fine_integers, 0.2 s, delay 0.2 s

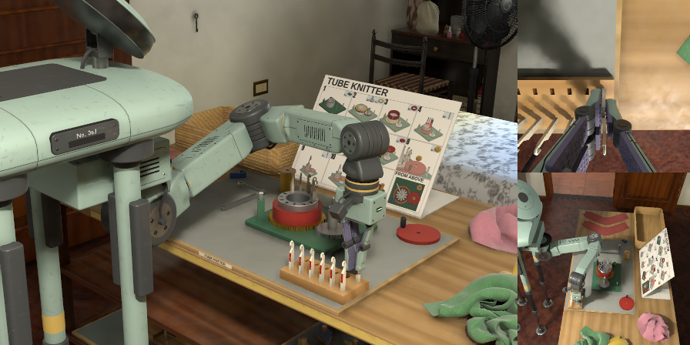R 495 -330 77, 0 0 -100, 0 -100 0, 4. Base. Camera -648 -1124 763, 69 64 -34, 68 -73 1
49473,-32974,7664,31406,25,-73,393,0,0,0

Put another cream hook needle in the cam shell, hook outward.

49694,-32631,12389,31391,575,-85,0,-13,12,0
